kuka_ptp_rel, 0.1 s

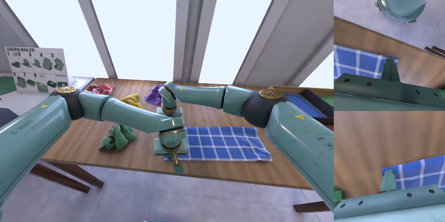R joints 98 0 -104 64 -113 92 31, 541 26 22, -6 0 -100, 10 -99 0, 0. L joints 94 15 -102 113 -136 97 78, 391 11 21, 6 0 -100, -11 99 0, 0. Torso joints 238. Base. Head 5 45. Camera 191 7 494, 70 6 -71, 9 -100 0

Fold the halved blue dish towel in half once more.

R: PTP_REL {A1 0.12, A2 -0.24, A3 0.04, A4 -0.32, A5 0.09, A6 0.16, A7 -0.17}
R: GRIP(0.3)
L: PTP_REL {A1 0.13, A2 0.04, A3 0.10, A4 0.30, A5 0.05, A6 0.17, A7 0.13}
L: GRIP(4.7)
